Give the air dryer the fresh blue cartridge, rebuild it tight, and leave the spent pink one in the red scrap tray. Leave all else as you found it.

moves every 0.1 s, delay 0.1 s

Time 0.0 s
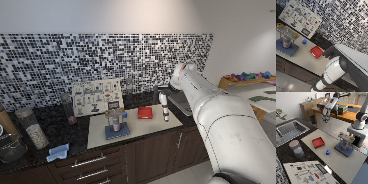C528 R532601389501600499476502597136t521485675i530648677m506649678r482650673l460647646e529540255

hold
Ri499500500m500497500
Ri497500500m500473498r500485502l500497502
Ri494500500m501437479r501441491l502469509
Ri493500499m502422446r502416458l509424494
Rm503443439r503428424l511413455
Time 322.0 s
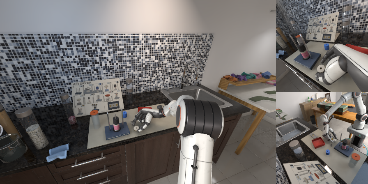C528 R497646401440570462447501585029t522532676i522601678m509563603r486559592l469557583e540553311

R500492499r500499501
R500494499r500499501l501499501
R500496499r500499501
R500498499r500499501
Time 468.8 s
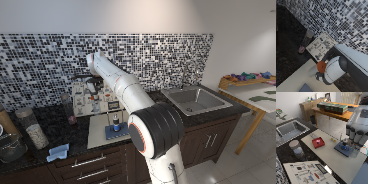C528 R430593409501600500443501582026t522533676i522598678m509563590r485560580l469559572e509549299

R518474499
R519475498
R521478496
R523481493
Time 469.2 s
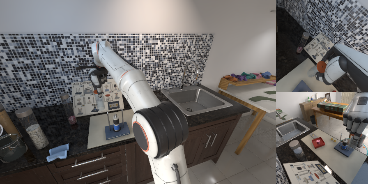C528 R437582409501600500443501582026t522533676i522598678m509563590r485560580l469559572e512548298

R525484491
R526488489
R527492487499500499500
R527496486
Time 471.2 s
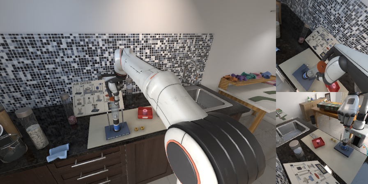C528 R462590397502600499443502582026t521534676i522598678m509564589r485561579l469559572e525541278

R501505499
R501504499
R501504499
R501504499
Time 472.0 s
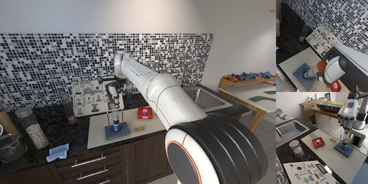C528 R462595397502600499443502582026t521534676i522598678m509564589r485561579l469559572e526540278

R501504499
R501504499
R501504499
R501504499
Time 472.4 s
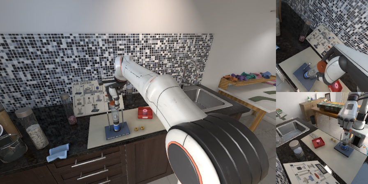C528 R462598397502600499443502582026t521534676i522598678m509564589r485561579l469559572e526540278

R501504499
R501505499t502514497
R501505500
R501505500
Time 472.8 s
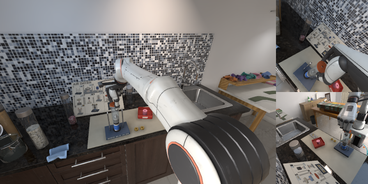C528 R462600397502600499443502582026t521534676i522599678m509564589r485561579l469559572e526540278

R501504499
R501504499
R501504499
R501505499
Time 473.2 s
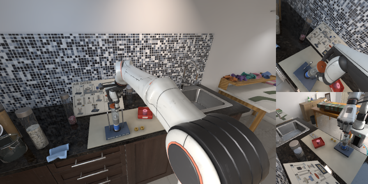C528 R462603397502600499443502582026t521534676i522599678m509564589r485561579l469559572e526540278

R501505499
R501504499
R501504499
R501504499
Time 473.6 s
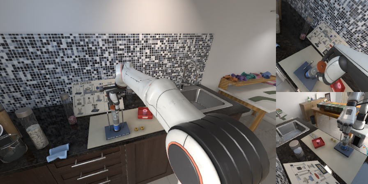C528 R462605397502600499443502582026t521534676i522599678m509564589r485561579l469559572e526540278

R501504499
R501505499
R501505499
R501504499
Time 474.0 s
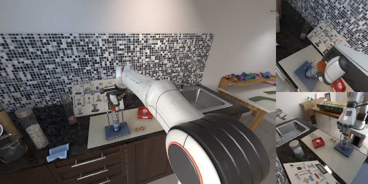C528 R462608397502600499443502582026t521534676i522599678m509564589r485561579l469559572e526540278

R501504499
R501504499
R501504499
R501504499
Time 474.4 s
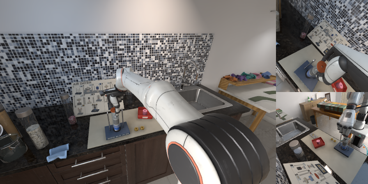C528 R462610397502600499443502582026t521534676i522599678m509564589r485561579l469559572e526540278

R501504499
R501504499
R501505499
R501505499
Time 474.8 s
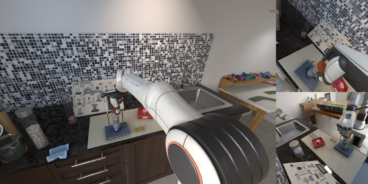C528 R462613397502600499443502582026t521534676i522599678m509564589r485561579l469559572e526540278

R501504500
R501502500
R501500499
hold
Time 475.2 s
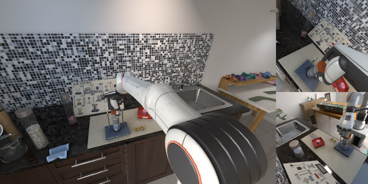C528 R462615397502600499443502582026t521534676i522599678m509564589r485561579l469559572e526540278

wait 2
R501500499
R501501499
R501501499
R501501499
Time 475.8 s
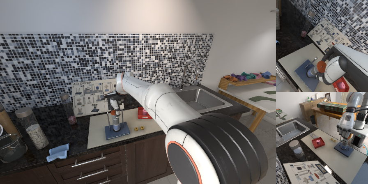C528 R462615397502600499443502582026t521534676i522599678m509564589r485561579l469559572e526540278

R501502499
R501502499
R501502499
R501501499
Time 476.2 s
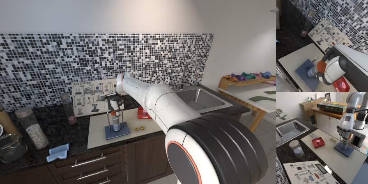C528 R462616397502600499443502582026t521534676i522599678m509564589r485561579l469559572e526540278

R501501499
R501501499
R501502499
R501502499
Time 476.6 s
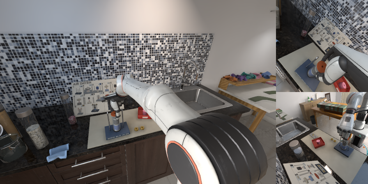C528 R462617397502600499443502582026t521534676i522599678m509564589r485561579l469559572e526541278

R501501500
R501502499
R501499499
hold
hold
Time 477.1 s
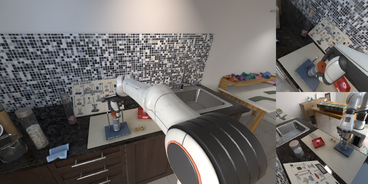C528 R462618397502600499443502582026t521534676i522599678m509564589r485561579l469559572e526541278

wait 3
Rt502511498i501489498
Rt501504499i500496499
Rt500499500i500501500
Rt500499500i500501500
Rt500498500i501502500
Rt500498500i500502500
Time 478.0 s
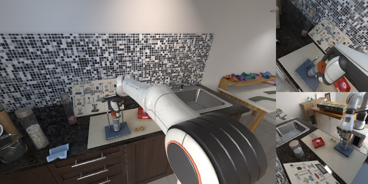C528 R462618397502600499443502582030t521531676i522602678m509564589r485561579l469559572e526541278

Rt500495500i500505500m500499502r500499501l500499501
Rt500491500i499509500m500499507r500498506l501498505
Rm500497511r500498505l502496506
Rm500498511r500498509l501498508
Ri500502500m499500508r500500506l500499504
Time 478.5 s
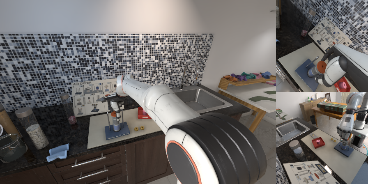C528 R462618397502600499443502582041t521523676i521610678m509562598r486559585l470556577e525541278

Rm499500505r500500505l500499504
Rr500500503l500500502
Rm500500502r500500503l501500503
Rr500499502
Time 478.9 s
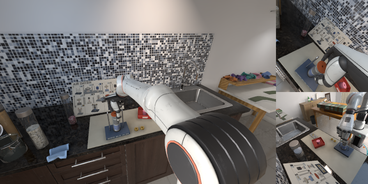C528 R462618397502600499443502582043t521522676i521611678m508562605r486558592l470555582e525541278

R501497499r500499502l501500502
R501494500
R501489500l500500501
R501485499
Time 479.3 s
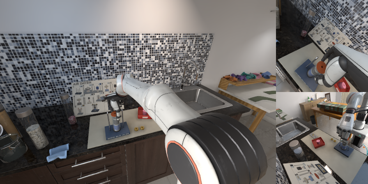C528 R462615397502600499443502582043t521522676i521611678m509562605r486557593l470555584e526540278

R501484499
R501485499
R501489499
R501493499
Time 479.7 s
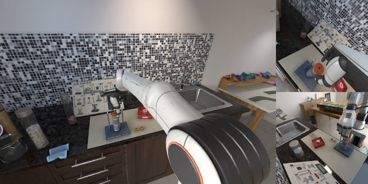C528 R462610397502600499443502582043t521522676i521611678m509562605r486557593l470555584e526540278

R501496499
hold
hold
R501496500t500503500i500498500
R501491500t500508500i500492500
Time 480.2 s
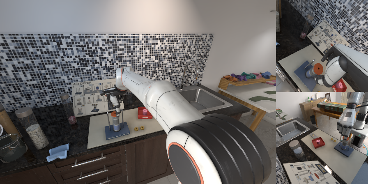C528 R462609397502600499443502582043t521522676i521611678m509562605r486557593l470555584e526540277

R502484500t500512500i500488500
R505479501t500511500i500488500
R516481508500501500500t500510500i500489500
R527486515500503500500t500509500i500490500
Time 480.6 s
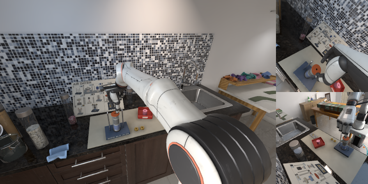C528 R464602398502600499443502582025t522534676i522599678m509562605r486557593l470555584e526540278

R533493519500504500500t500499500i500498500
R535497519500504500500t500504499i500494498m500500498r500500498l500501498
R535501519500504500500t500501500i500497500m500500501r500500501l500501500
R535502519500503500500m500500501r500500501l500500501
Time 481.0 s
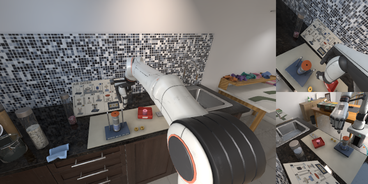C528 R478599407501600499448502586016t521539676i522591677m509562604r486557593l470556584e527541281

R534504519500503500500t500502501m500500501
R535506519501503500500t500501500i500499500
R535508517501503499500t500507499i500493498m500500497r500500497l500500498
R535510517501503499500t500501500i500498500m499500500r500500499l500500499
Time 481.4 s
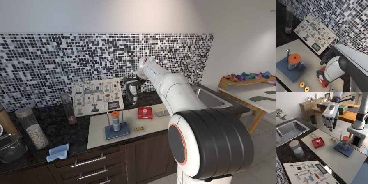C528 R493602415501600499452502588013t522541676i522590678m509562605r486557594l470555585e528542287

R535510517501503500500t500505499i500495499m500500499r500500498l500500498
R535511516500503500500t499498501i499504501m500500502r500500502l500500501
R535512515500503499500t500499501
R534512516
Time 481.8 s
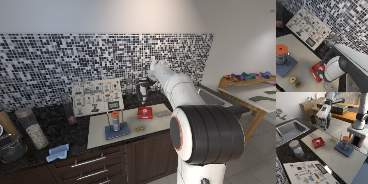C528 R509607423501600498456502590009t521544676i522587678m509562605r486557593l470555584e531544293

R534511516501502500500t500499500
R534511515501503500500
R534511515501503499500
R534512516
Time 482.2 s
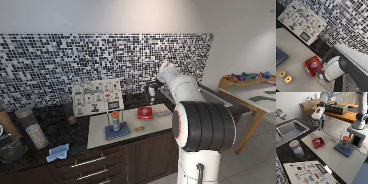C528 R522612430501600499459502591012t521543677i522589678m509562606r486557594l469555585e533546298

R534512516500502500500
R536512516500503500500
R535512516501503500500
R533513515501503499500
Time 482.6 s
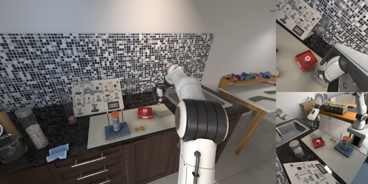C528 R539618438501600498462502593012t521543677i522589678m509562606r486557594l469555585e539551309

R530517514
R526522513501502499500
R519527510
R512528505501501500500
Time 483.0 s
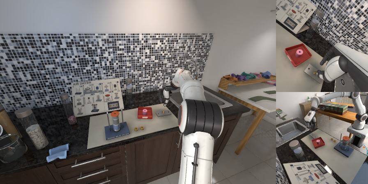C528 R552627445501600498465502594012t521543677i522589678m509562606r486557594l469555585e543556316

R506525501
R502520500
R500513499
R499508499
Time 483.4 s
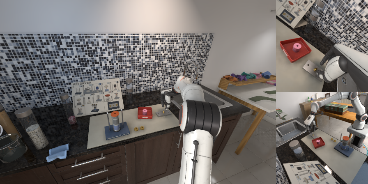C528 R554637446501600499466502594012t521543677i522589678m509562606r486557594l469555585e544558317

R500503499
hold
hold
hold
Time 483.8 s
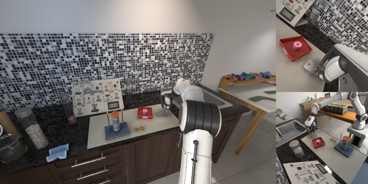C528 R554639446501600499466501594012t521543677i522589678m509562606r486557594l469555585e544558318

hold
R499499499
hold
R499499499
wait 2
R499500499t500502500i500498500
R499501498500501500500t501507499i501494499m500500498r500500498l501500498
R500504498500502500500t500502500i500498500m500500499r500500499l501500500
R500506499500503500500t501507498i501494498m500500498r500500498l500500498
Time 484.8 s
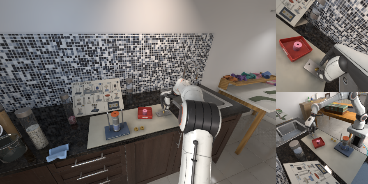C528 R554640446501600499467502594006t522546676i522586678m509562605r486557593l470555584e544558317

R500508499500503500500t499498501i499502501m500500501r500500501l500500501
R499509498500503500500
R500508498501503500500
R500505499501503500500t500499500i500501500
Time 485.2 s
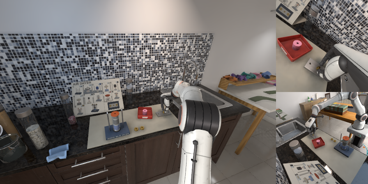C528 R554644446501600498471502596007t521546677i522587678m509562605r486557593l470555584e544558317

R500503499
R500502499500501499500
hold
hold
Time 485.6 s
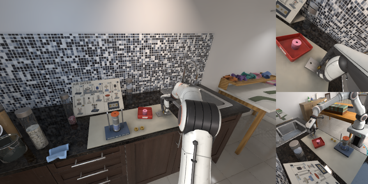C528 R554646446501600499474502596008t521545677i522587678m509562605r486557594l470555584e543557317

hold
R498499499
R497499499
hold
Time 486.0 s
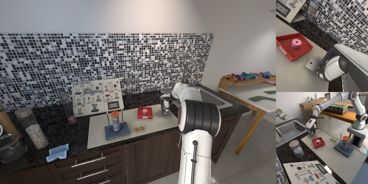C528 R553646446501600499474501596008t521545677i522587678m509562605r486557594l470555584e543557317

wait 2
Rt500505500i500495500
hold
Rt500505500i500495500
Rt500505500i501494500
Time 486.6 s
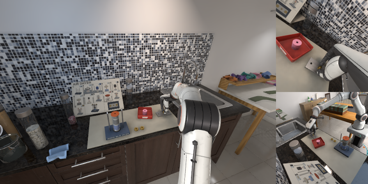C528 R553646446501600499474501596002t521549677i522583678m509562605r486557594l470555584e543557317

Rt500505500i501494500
Rt500502500i500499500
R500499498t500506498i501493497m500500499r500500499l500500499
Rt501512496i502486495m500499495r500500496l500500496
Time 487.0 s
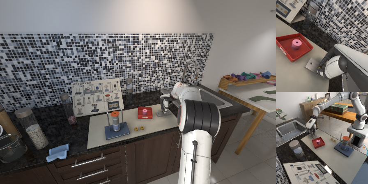C528 R553646446501600499474501596000t521551677i522582679m509562605r486557594l470555584e543557317

Rt502517494i504481493l501501496
Ri503482493m500500495r500500496l501501496
Rt502518494i503482493m500500495r500500496l501501496
R499497499r500500496
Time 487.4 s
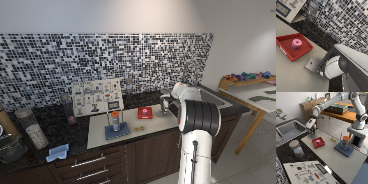C528 R553646446501600499474501596000t522553677i523580678m509562600r486557589l470556580e543557317

R500494499i503482494m500500496r500501496l500501497
R500489499m500500496r500501496l500501497
R500484499
R499477499m500500496r500501496l500501497
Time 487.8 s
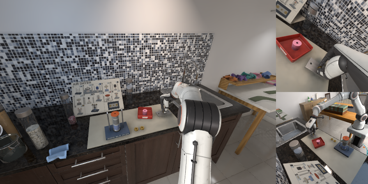C528 R553643445501600499474501596000t521552677i523580678m509562595r486558584l470558576e543556316

R498471499m500501496
R496467498
R494467496m500501497r499502498l500501499
R491469494
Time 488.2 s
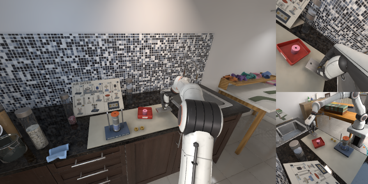C528 R552633445501600499474501597000t521552677i523580678m509563591r486559581l470558573e542555314

R487472493
R483473491500499500500
R481477490
R478479488
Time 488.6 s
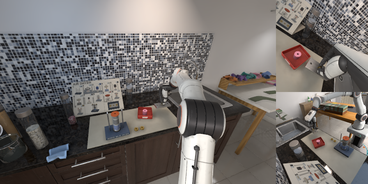C528 R546620442502600500473501596000t521552677i523580678m509563589r485560580l469559573e539551308

R477482487499499500500
R476482487
R476483487
R476483486500499501500
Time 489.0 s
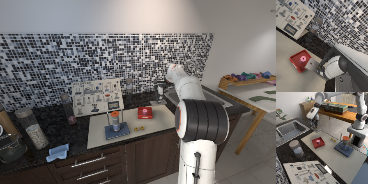C528 R537613438502600499472501596000t521552677i523580678m509563589r485560580l469559573e536549304

R477483487
R476482487
R476483487499499500500
R475483487
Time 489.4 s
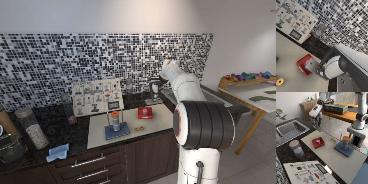C528 R526606432501600499472501596000t521552677i523580678m509563589r485560580l469559573e533546298

R475483487
R475484486500499500500
R476486486
R475488486
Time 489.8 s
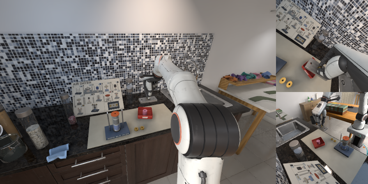C528 R515599427502600499471501596000t521552677i523580678m509563589r485560580l469559573e531544293

R474488485499499501500
R474489484
R474491485500499500500
R474493485
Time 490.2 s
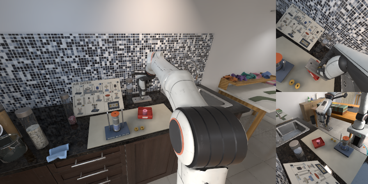C528 R502595420501600499470501595000t521552677i523580678m509563589r485560580l469559573e528542286

R474495485500499500500
R474495484
R473497484500499501500
R473498484
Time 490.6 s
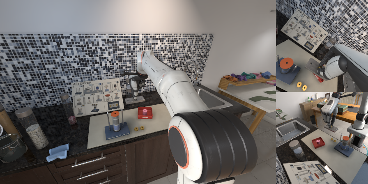C528 R492593414502600499469501595000t521552677i523580678m509563589r485560580l469559573e527541283

R474499484499499500500
R474499483499499500500
R474498484500499501500
R473497484500499501500
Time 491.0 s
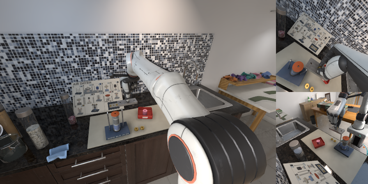C528 R478593407502600499467501595000t521552677i523580678m509563589r485560580l469559573e526541278

R474499484t503518494m500501500r500501499
R475500485
R478501487500499501500
R483505489
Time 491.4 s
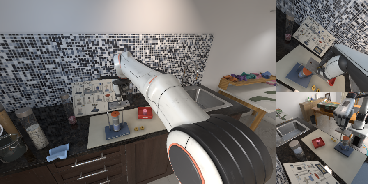C528 R468593401502600499467501594000t522553677i523580678m509564589r486561580l469559573e526540277

R490509493
R495510496
R499507498
R501503499
